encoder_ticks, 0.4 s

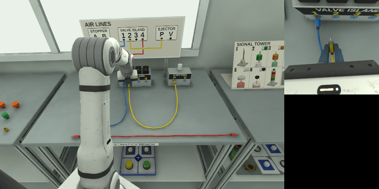R joints -24 25 99 6 39 -16, 594 259 80, 24 18 -96, 60 -80 0, 13. Torso joints 370. Base. Camera -14 -224 648, 65 41 -64, 51 -86 -4
1770,2328,3178,2115,2496,1866,13,370,0,0,2048

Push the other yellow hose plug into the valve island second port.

1768,2397,3107,2084,2490,1958,0,371,0,0,2048
